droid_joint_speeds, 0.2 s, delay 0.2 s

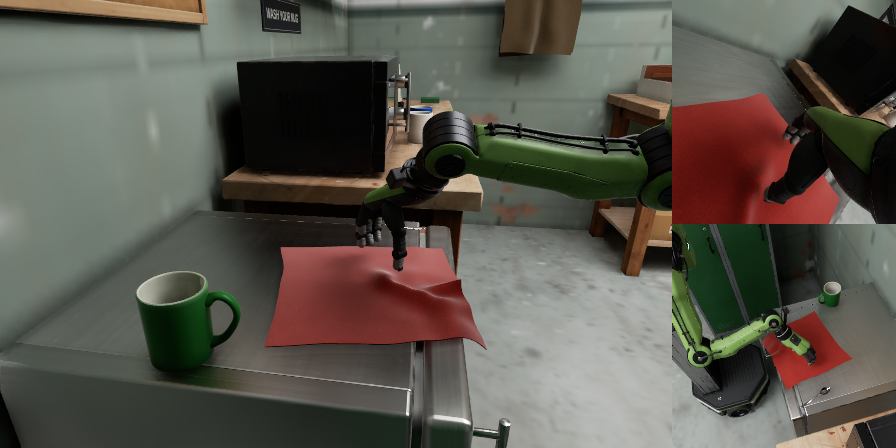R joints -5 32 109 -78 60, 446 -382 40, 6 0 -100, 66 -75 4, 78, tips 15 1 125, 21 93 126, 4 93 125, -12 94 122. Torso joints 799. Camera 389 282 354, 18 -91 -37, -98 -19 -2

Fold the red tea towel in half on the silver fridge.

[0.01, 0.04, -0.04, 0.02, 0.03, 0.19, 0.000, 0.000, 0.000, 0.000, 0.000, 0.000, 0.000, 0.000, 0.000, 0.000, 0.000, 0.000, 0.000]
